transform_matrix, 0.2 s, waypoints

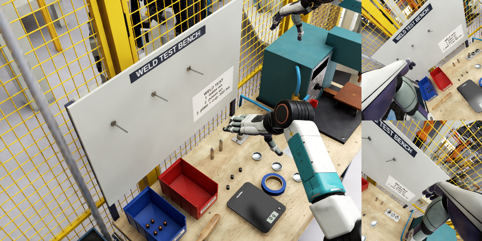R 601 -142 1597, 0 0 -100, 100 0 0, 93, tips 15 -10 122, 21 103 119, 4 105 123, -13 105 119, -28 101 98. L 411 320 1527, 0 0 -100, -100 0 0, 93, tips 14 37 105, 21 -130 99, 4 -132 103, -13 -133 99, -32 -124 77. Camera 63 929 2334, 51 -47 -72, -73 -68 -7
right matrix: 0.001 1.000 -0.001 0.601 1.000 -0.001 0.001 -0.142 0.001 -0.001 -1.000 1.597; gripper: 0.093; thumb: 0.015 -0.010 0.122; index: 0.021 0.103 0.119; middle: 0.004 0.105 0.123; ring: -0.013 0.105 0.119; little: -0.028 0.101 0.098
left matrix: -0.001 -1.000 0.000 0.411 -1.000 0.001 -0.004 0.320 0.004 0.000 -1.000 1.527; gripper: 0.093; thumb: 0.014 0.037 0.105; index: 0.021 -0.130 0.099; middle: 0.004 -0.132 0.103; ring: -0.013 -0.133 0.099; little: -0.032 -0.124 0.077

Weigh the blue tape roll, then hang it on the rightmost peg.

right matrix: 0.002 1.000 -0.001 0.601 1.000 -0.002 0.001 -0.142 0.001 -0.001 -1.000 1.597
left matrix: 0.000 -1.000 0.001 0.417 -1.000 0.000 0.000 0.353 0.000 -0.001 -1.000 1.485; thumb: 0.015 0.037 0.105; index: 0.021 -0.131 0.099; ring: -0.013 -0.132 0.100
